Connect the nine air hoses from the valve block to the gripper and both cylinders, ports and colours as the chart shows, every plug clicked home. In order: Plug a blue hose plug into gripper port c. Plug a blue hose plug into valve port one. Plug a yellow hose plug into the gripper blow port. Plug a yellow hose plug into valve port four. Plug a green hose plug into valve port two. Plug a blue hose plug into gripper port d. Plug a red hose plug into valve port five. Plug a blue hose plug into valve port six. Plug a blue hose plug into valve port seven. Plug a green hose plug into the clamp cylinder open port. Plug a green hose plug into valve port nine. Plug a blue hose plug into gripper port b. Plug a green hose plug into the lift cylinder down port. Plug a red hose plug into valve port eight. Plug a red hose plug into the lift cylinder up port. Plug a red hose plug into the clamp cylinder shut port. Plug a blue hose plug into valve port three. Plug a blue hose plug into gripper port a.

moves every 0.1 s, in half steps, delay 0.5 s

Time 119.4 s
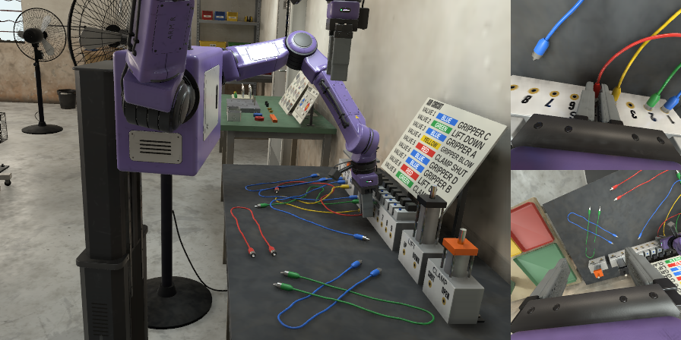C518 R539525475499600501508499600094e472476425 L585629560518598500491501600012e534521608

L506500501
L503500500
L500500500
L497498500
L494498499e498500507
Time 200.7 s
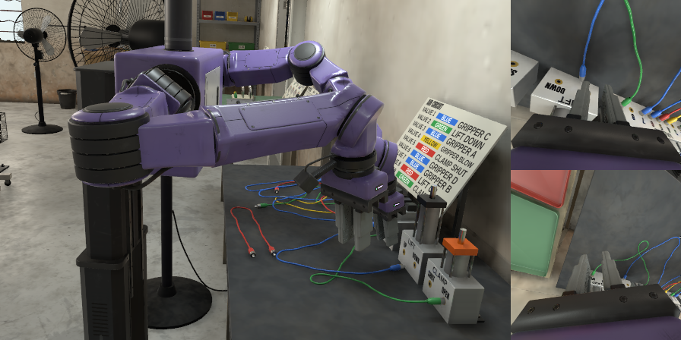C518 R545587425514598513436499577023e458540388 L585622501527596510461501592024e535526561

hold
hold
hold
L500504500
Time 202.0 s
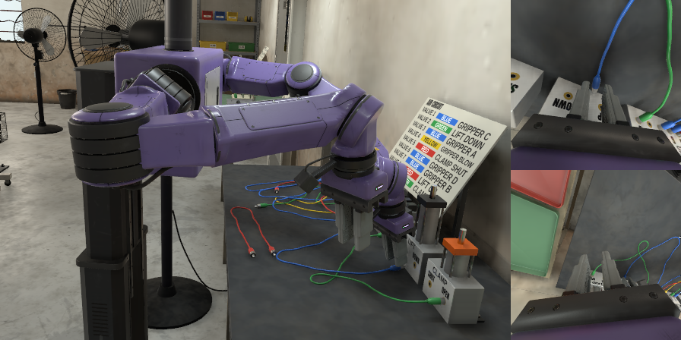C518 R545587425514598513436499577023e458540388 L589631496528596510461501592024e533539552

L500512500
hold
L500506500
L500504500
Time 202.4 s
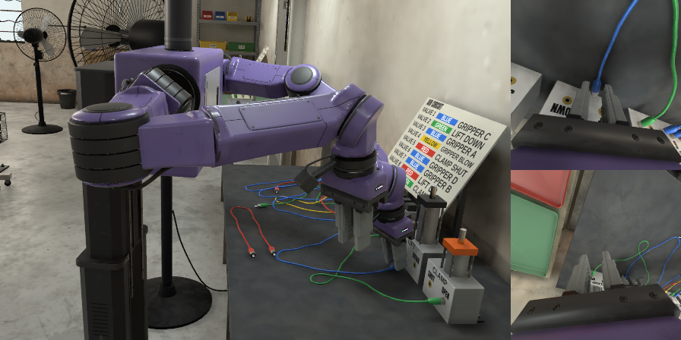C518 R545587425514598513436499577023e458540388 L589633496528595510461502592024e533540552

L500504500
hold
hold
hold
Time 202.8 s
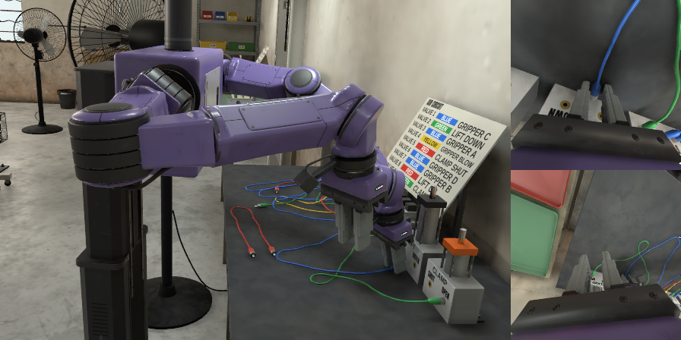C518 R545587425514598513436499577023e458540388 L589635496528595510461502592024e533542551

L500500500500500500477
hold
hold
hold
hold
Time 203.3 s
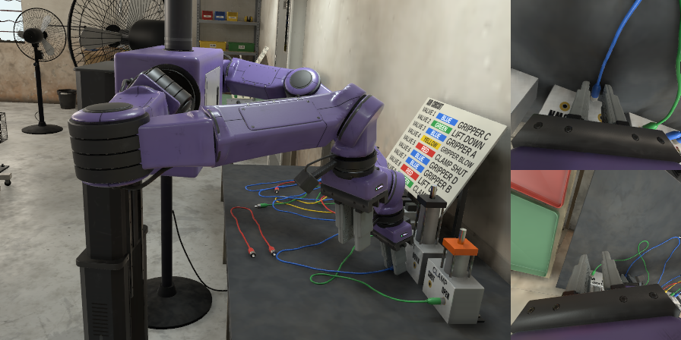C518 R545587425514598513436499577023e458540388 L589636496528595510461502592024e533542551

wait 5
L493486500
L487472500e507474512
L473452500
L461438504500502503500
L448428507
L442422509501502504500e501416532
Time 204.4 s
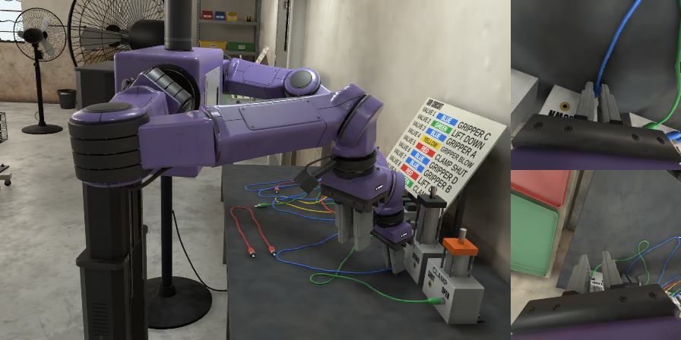C518 R545587425514598513436499577023e458540388 L589636496528595510461502592012e533542551

L437420509501502504500
L437422512499502506500
L437422512499502506500
L434422512499502506500e485428534
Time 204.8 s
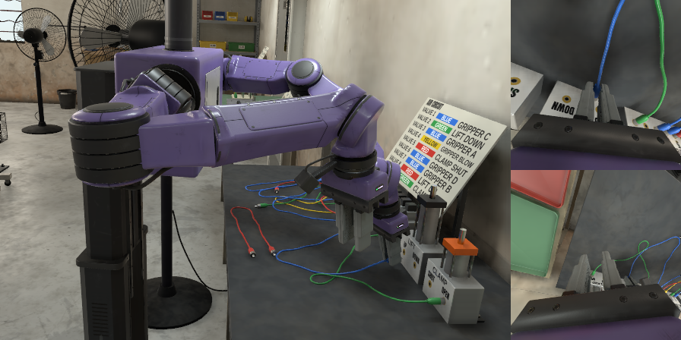C518 R545587425514598513436499577023e458540388 L587631496529595510461502592012e534535554

L434422512501504504500
L434422512
L435422513501502504500e475438534
L437422512499502506500
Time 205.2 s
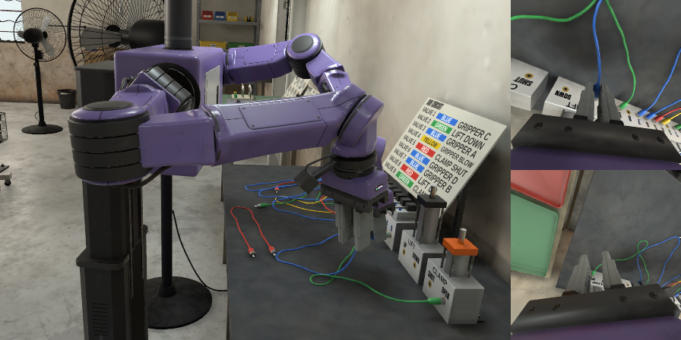C518 R545587425513598513436499577023e458539388 L576616498527596509463502593012e534520559

L438426517499502506500
L444430525499502506500
L449438538499500506500e478456554
L455448553499500506500
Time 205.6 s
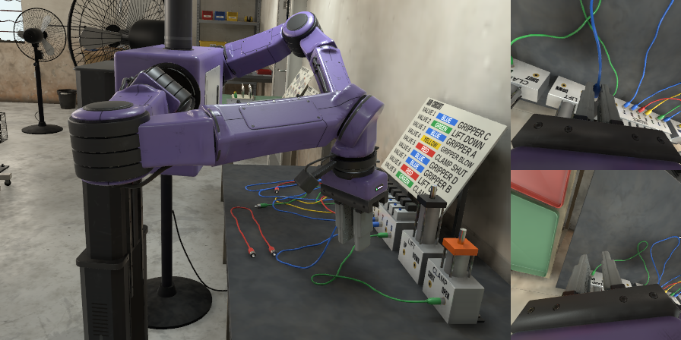C518 R545587425513598513436499577023e458539388 L564603500525596508464502593012e530507565

L463462570498498507500
L471470584499498508500
L474476592499496508500e481484594
L476478595499496508500
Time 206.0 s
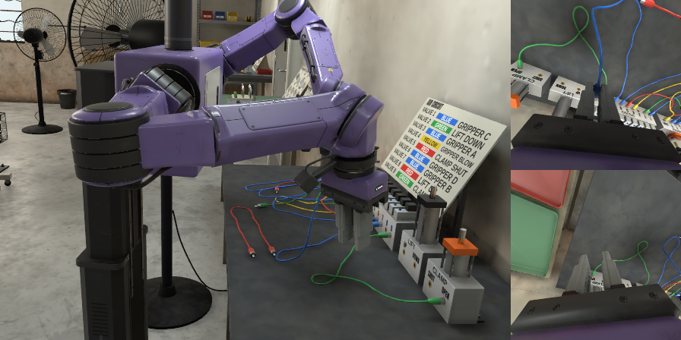C518 R545587425514598513436499577023e458539388 L555591502524597506465502594012e526497571

L477482597499496508500
L479484598500496507500e467498600
L480488597499496506500
L487494597501496504500
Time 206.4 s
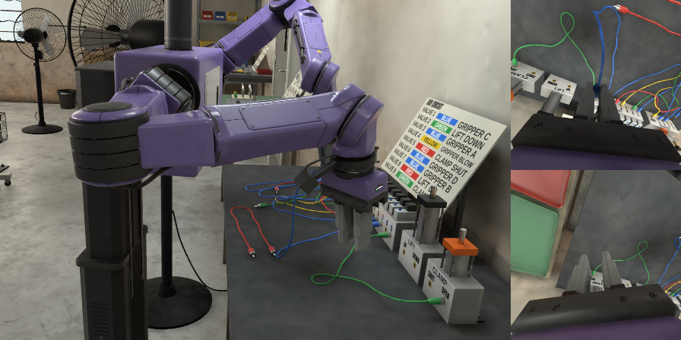C518 R545587425514598513436499577023e458539388 L547582513520598505465503594012e522491584

L496502598e463522595
L503510600
L510518600
L513522600e463544588
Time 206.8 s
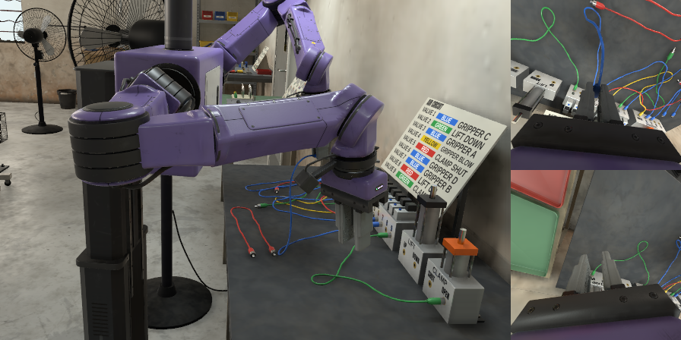C518 R545587425514598513436499577023e458539388 L543579529516599504463502593012e517489601

L514524599
L514524599
L514524599e450562580
L514524599
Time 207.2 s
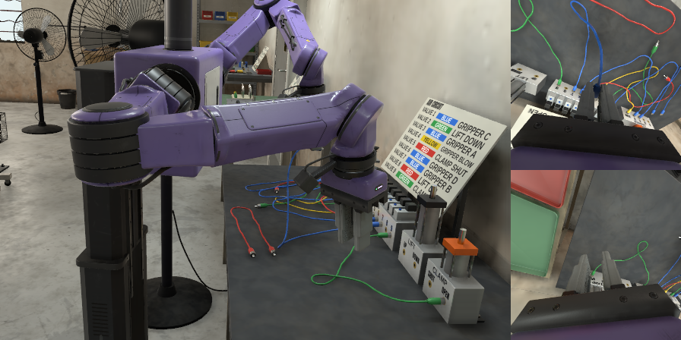C518 R545587425514598513436499577023e458540388 L542578544515599504462502592012e511492618

L514524599
L514524599502498499500
L514524599e437596559
L516524598e438616554
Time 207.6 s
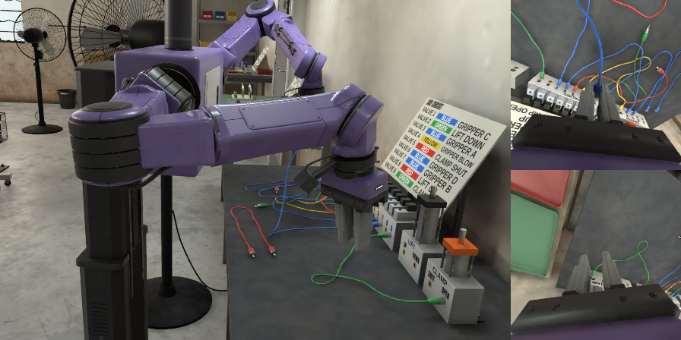C518 R545587425514598513436499577023e458539388 L544582563514599504462502592012e504500633

L517524600503500500500
L517528600504502499500
L516532598503504498500e437620519
L516536595504506495500
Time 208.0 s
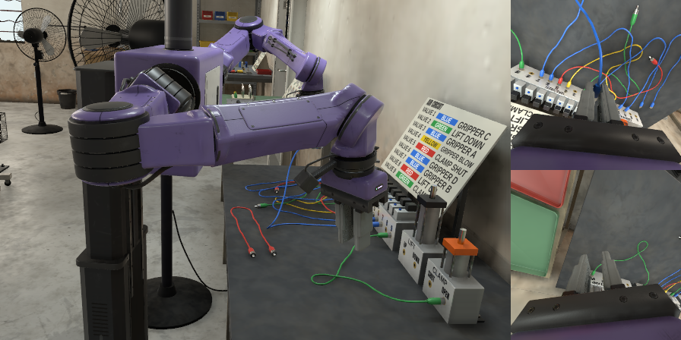C518 R545587425514598513436499577023e458539388 L547586577514599504462502592012e494513646

L515540594504508495500
L515544594505512494500
L514548592505514494500
L517550592504514492500
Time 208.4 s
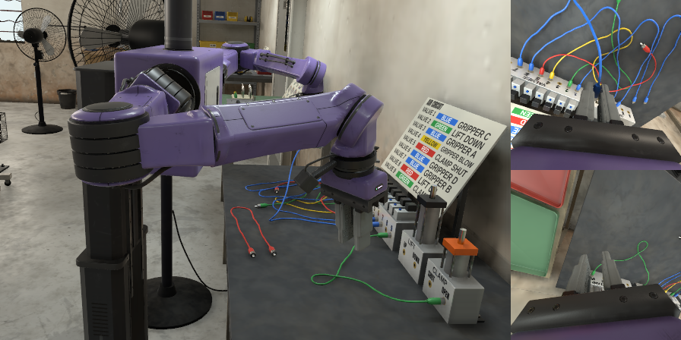C518 R545587425514598513436499577023e458539388 L550590596515599504462503592012e483533654

L517550592504514492500
L517550590504514492500
L517550590504516492500e468556477
L520552587504516492500
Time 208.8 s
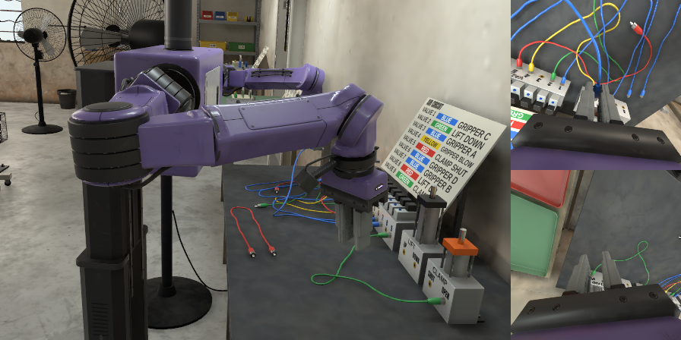C518 R545587425514598513436499577023e458539388 L553596611519598504466503594012e473552655

L525554581504514492500
L529558573504514495500
L540564560502514496500e516500501
L547568547502514496500e534470515
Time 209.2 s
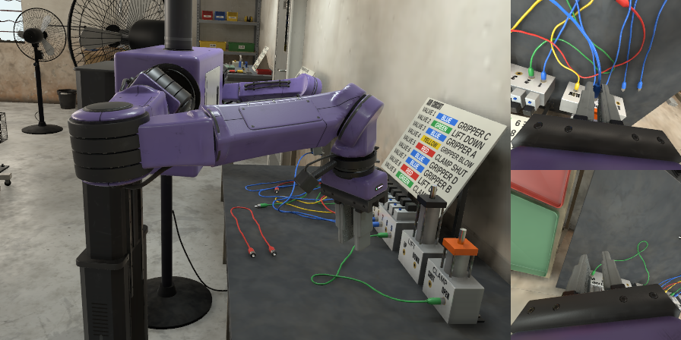C518 R545587425514598513436499577023e458539388 L556604626524597503475503597012e464563652

L554568535500512497500e549440526
L552566526502510499500e562416529
L544552519e562414523
L534536515
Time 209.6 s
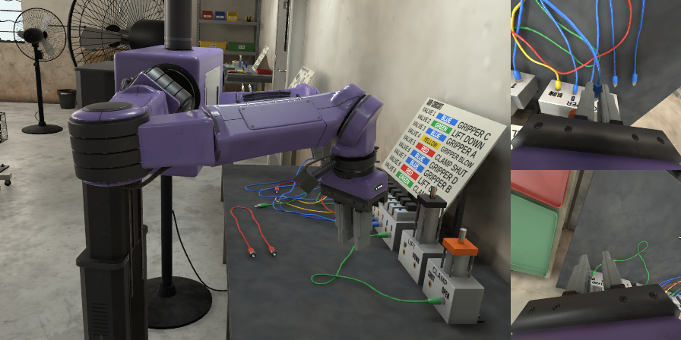C518 R545587425514598513436499577023e458539388 L560613640528596503483502599012e462570649

L518520511e529466506
hold
hold
L498500501
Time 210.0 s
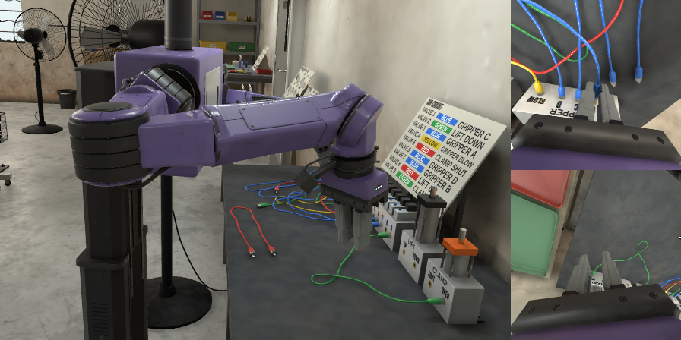C518 R545587425514598513436499577023e458539388 L569625646529596501491502600012e470562652

hold
hold
L503500500
L507500500
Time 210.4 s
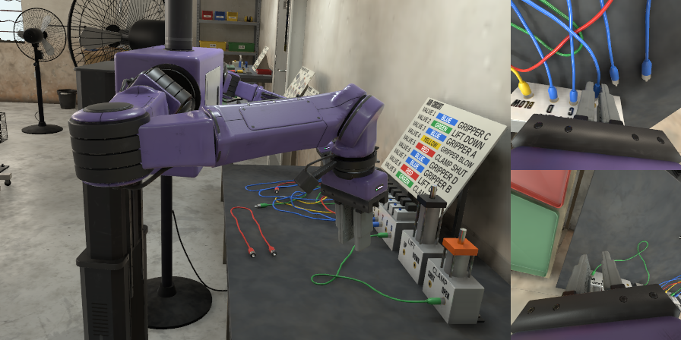C518 R545587425514598513436499577023e458540388 L573629648530596501492502600012e477554654

L510500500
L512500499
L510500500e498536491
L507498502e492550486
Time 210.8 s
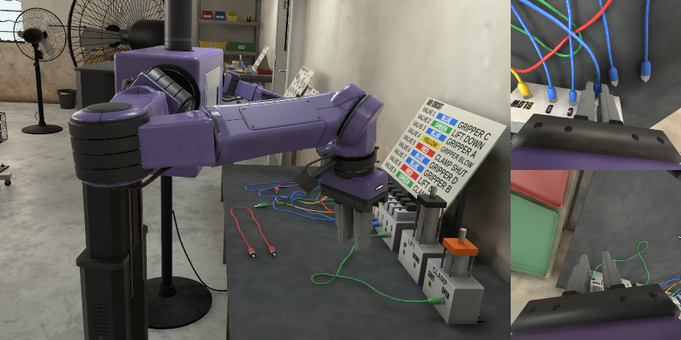C518 R545587425514598513436499577023e458540388 L573629648530596501492502600012e477553654

hold
L501500504502500499500e496506498
L501500502
hold
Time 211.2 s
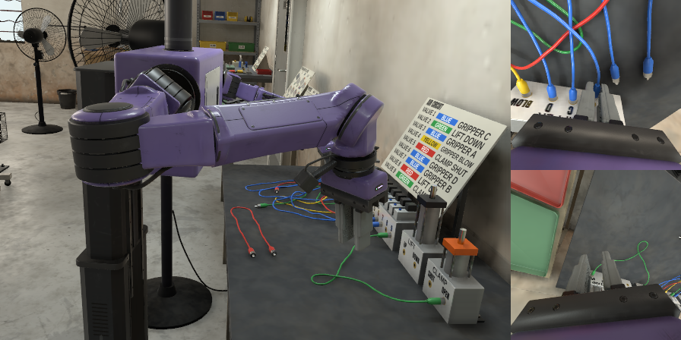C518 R545587425514598513436499577023e458540388 L575629648529596501492502600012e477555654

hold
hold
hold
L497500502
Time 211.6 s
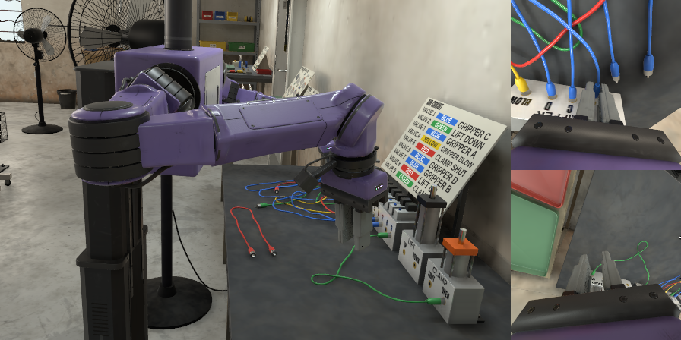C518 R545587425514598513436499577023e458539388 L575629648530595501492501600012e477561652

L495498506e499472508
L488498511500498500500e502444513
L487496512e509414516
L486494511e522396513
L491496504e535388506
L496498495e546392495
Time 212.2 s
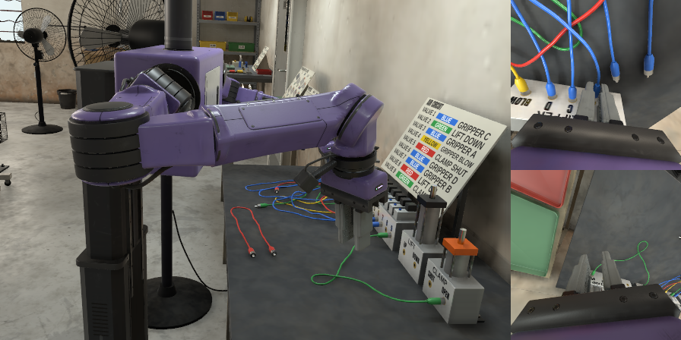C518 R545587425514598513436499577023e458539388 L576629648530595501492501600012e477560652

L502502486e552408486
L505504484e550428483
L505504486e536454485
L502502493
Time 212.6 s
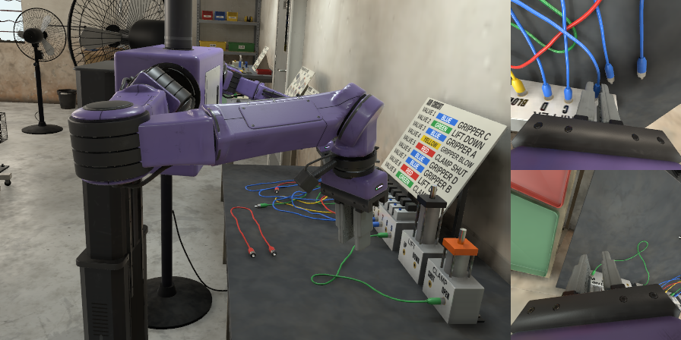C518 R545587425514598513436499577023e458539388 L574629650530595502491501600012e478548655

hold
hold
L500500500
hold
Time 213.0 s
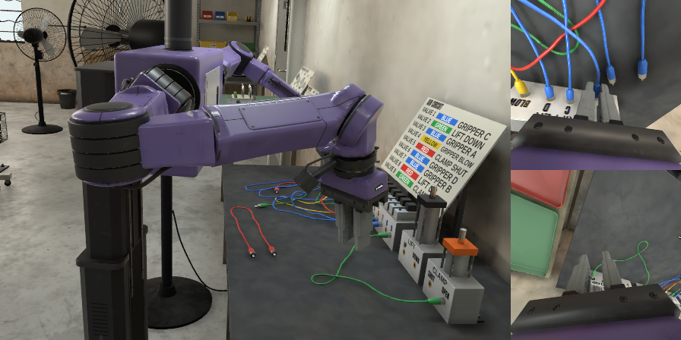C518 R545587425514598513436499577023e458539388 L573629649530595502491501600012e486531653

hold
L503500500
L504500499
L507500500
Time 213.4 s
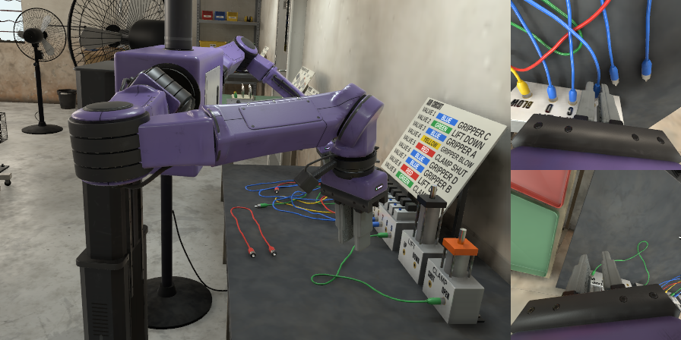C518 R545587425514598513436499577023e458539388 L574629648530595501491501600012e489528652

L509500498
L512500499
L510500500
L508498501
L506498501
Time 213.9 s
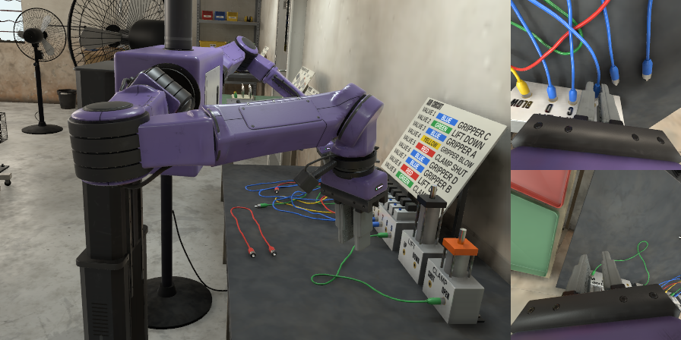C518 R545587425514598513436499577023e458539388 L574630648530595501491501600012e489528652

L506500501
L504500499
L504500499
L506500498
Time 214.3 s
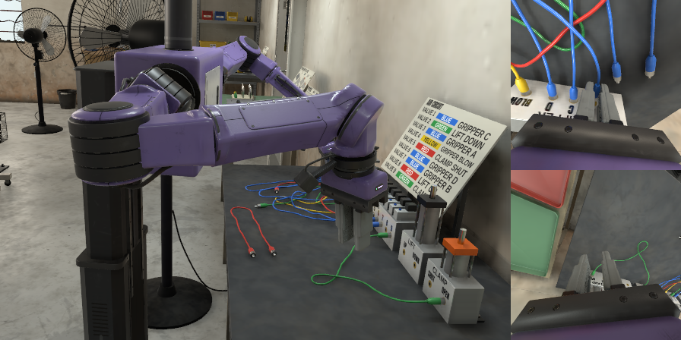C518 R545587425514598513436499577023e458539388 L576630648530595501491501600012e491528651

L507500500
L507500500
L507500500
L508502501
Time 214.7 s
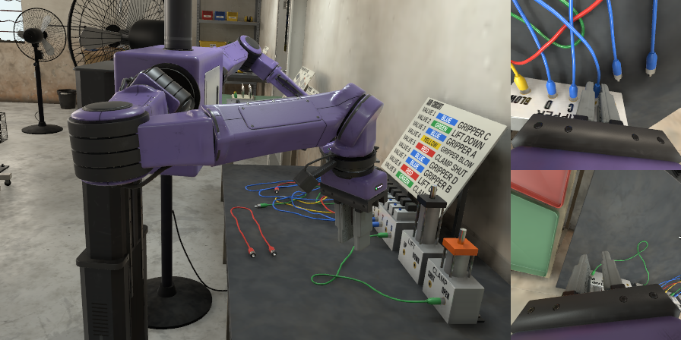C518 R545587425514598513436499577023e458539388 L577629648530595502491501600012e492528651

L510502500
L510502500
L511500502
hold
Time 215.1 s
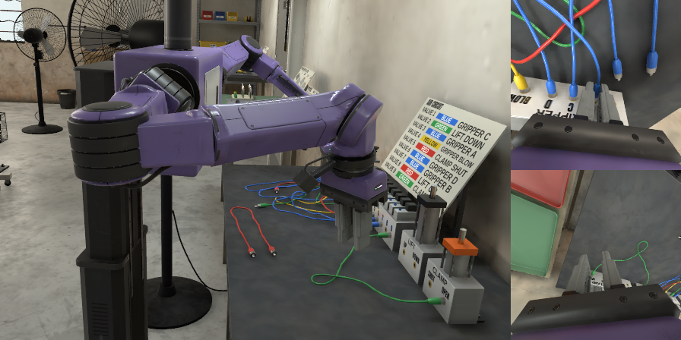C518 R545587425514598513436499577023e458539388 L577629648530595502491501600012e493527650

L513500500
L514500502
L516500501
L516502501
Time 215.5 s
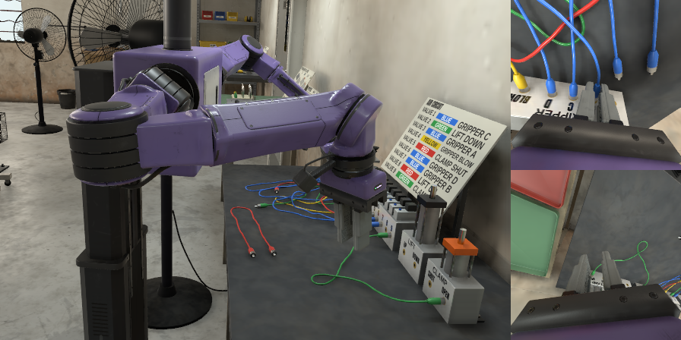C518 R544587425514598513436499577023e458539388 L577629648530596502491501600012e494527650

L516502501
L516502501
hold
hold
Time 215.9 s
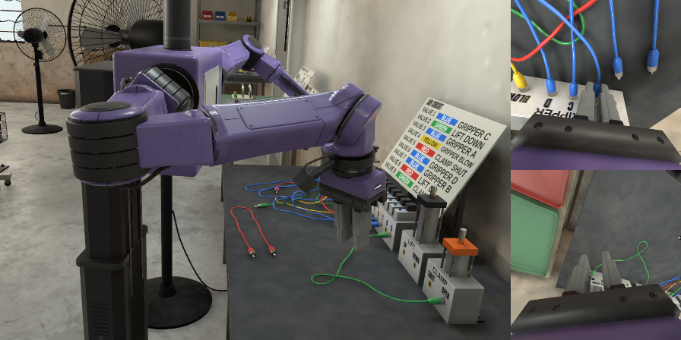C518 R544586425514598513436499577023e458539388 L578629648529596501491501600012e495527650

hold
L510502500
L506502501
L503502500
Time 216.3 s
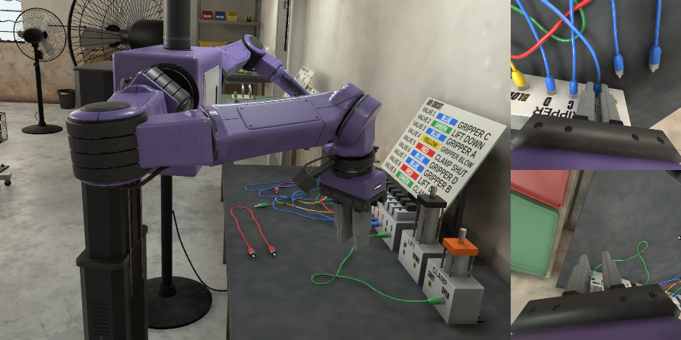C518 R544586425514598513436499577023e458539388 L579629648529596502491501600012e496527649

L500502500
L496502498
L493502498
hold
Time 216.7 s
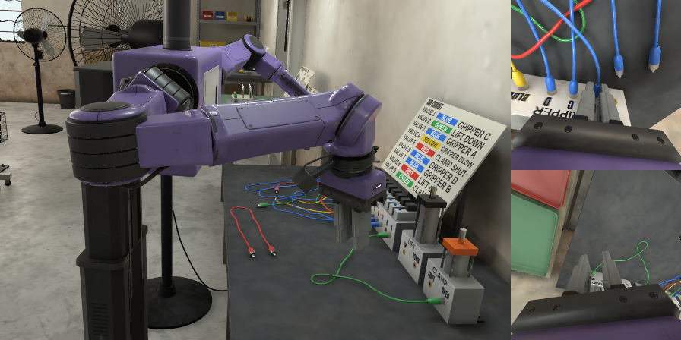C518 R544586425514598513436499577023e458539388 L579629648529596502491501600012e496527649

L493500498498502501500
R500500500
hold
hold
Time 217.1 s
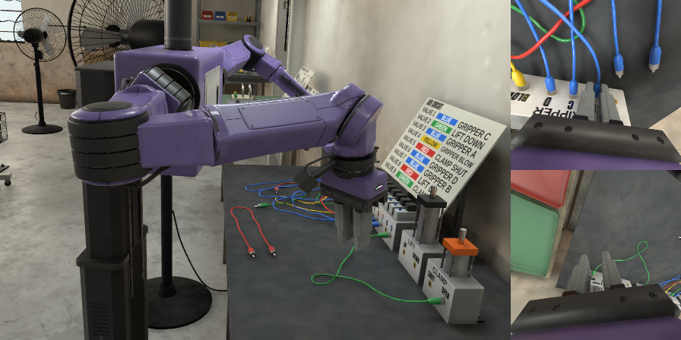C518 R545587425514598513436499577023e458539388 L579629648530595502491501600012e495527650

hold
L494500499498500501514
L497500500498500501512
R496500498 L499500498
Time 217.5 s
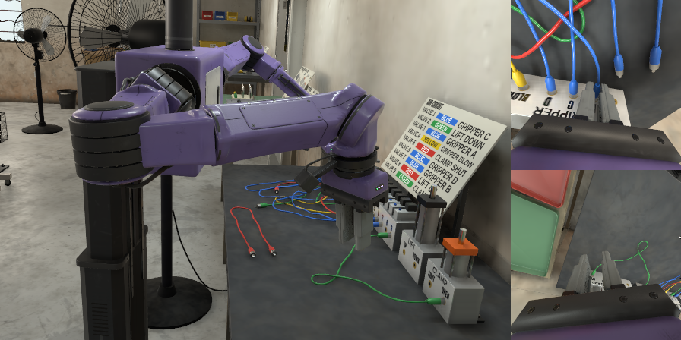C518 R545587425513598513436499577023e458539388 L579629648530595501491502600012e494527650

L502498499
L499488498
L492474496501502502500
L480458487502504499500e456498515
L470450473500508500500e456478511
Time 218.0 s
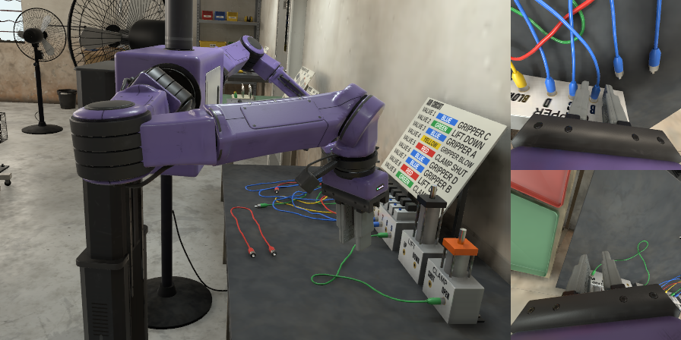C518 R545587425514598513436499577023e459539388 L578630648530595501491502600023e494527650

L461446454500514500500e469442496
L456448441500518500500e489404476
R502500499 L451450434500520500500e497388462
L449450431500520500500e497390455
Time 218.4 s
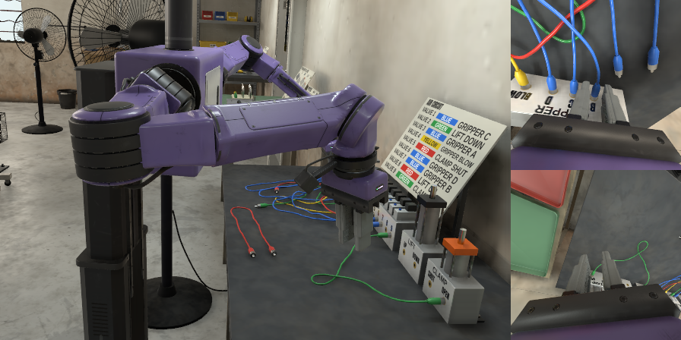C518 R545587425513598513436499577023e458539388 L578628648530595501491502600024e493527651

L450452433500522500500e497402452
L452460436501526502500e499414451
L463472440500532503500e502438459
L474484445500540503500e503460470
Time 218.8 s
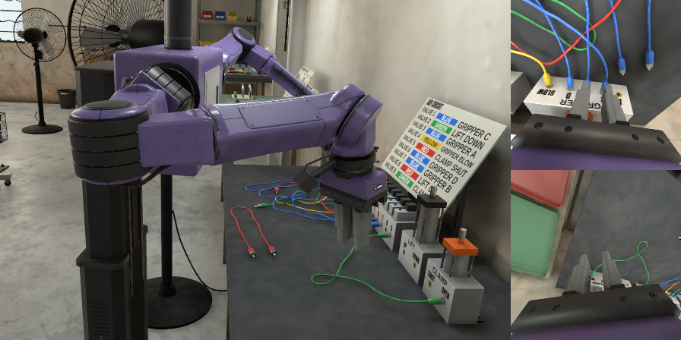C518 R545587426514598513436499577023e458539388 L572619642531595499498502600024e487519651

L482492449498544501500e502480483
L486496451500546500500e501490492
L486496451500546500500e500496497
L486496451500546500500e500500500
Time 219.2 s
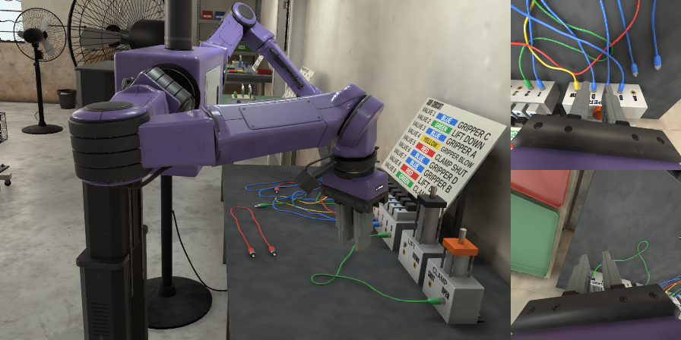C518 R545587425514598513436499577023e458539388 L564611630531595495511501599024e486501643

L484496452498546501500e500502503
L487496452498548501500e499506506
L487496452498548501500
L485498454500546500500
